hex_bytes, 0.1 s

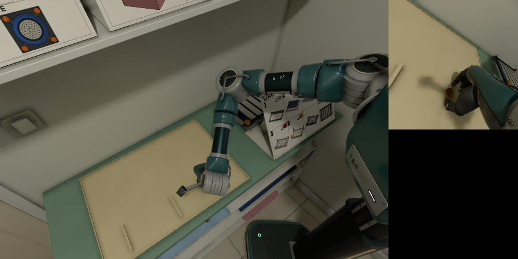R -25 769 371, 0 100 0, -30 0 96, 23, tips 15 21 124, 15 74 125, 6 43 74, -10 40 66, -22 39 60. Base. Camera 1649, -5 76 65, 100 7 0

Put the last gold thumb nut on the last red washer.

80780681E8017FD7EDC23800800800800800800800800800800800800800800800800800800
